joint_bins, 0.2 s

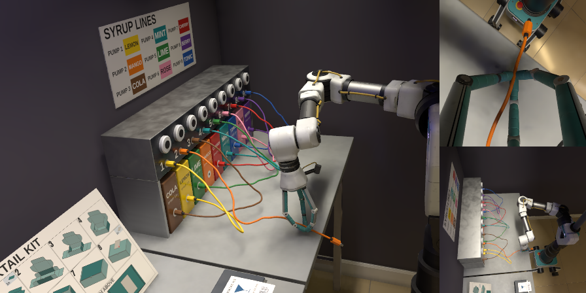R joints 95 23 -97 123 100 -82 1, 382 40 909, -20 0 -98, -13 99 3, 0, tips 0 -4 200, 7 6 200, -3 4 200. Torso joints 347. Base. Camera 128 1101 1681, 40 -82 -41, -91 -39 -10

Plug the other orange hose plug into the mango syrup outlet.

128 117 128 103 131 125 114 0 128 128 128 128 128 128 128 128 128 128 128 128 128
